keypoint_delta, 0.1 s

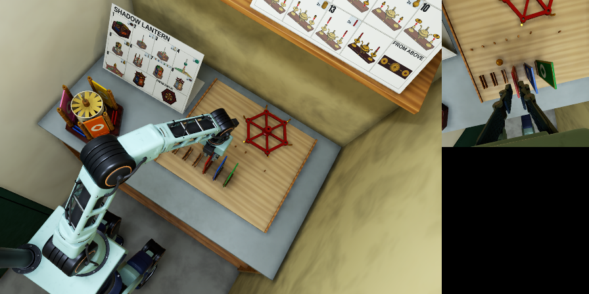R 98 1141 382, -1 100 0, 85 0 -53, 19. Base. Camera 1321, 11 93 34, 99 -12 0

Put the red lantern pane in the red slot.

R501525500501500500501500500 B500500500
